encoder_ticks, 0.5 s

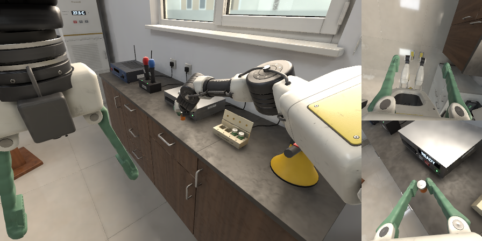R joints 128 35 -121 49 -38 -18 -39, 900 -583 96, 65 -40 -65, -53 -85 -2, 24. L joints 168 -3 -91 92 -84 44 -172, 431 -47 353, 0 0 -100, 0 -100 0, 124. Torso joints 351. Camera 217 -54 564, 69 -52 -51, -60 -80 0
3499,2445,670,2608,1621,1848,1603,24,3954,2011,1014,3098,1094,2546,87,124,351

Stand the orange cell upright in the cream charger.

3500,2424,734,2548,1390,1794,1773,0,3955,2011,1014,3098,1094,2546,87,124,351
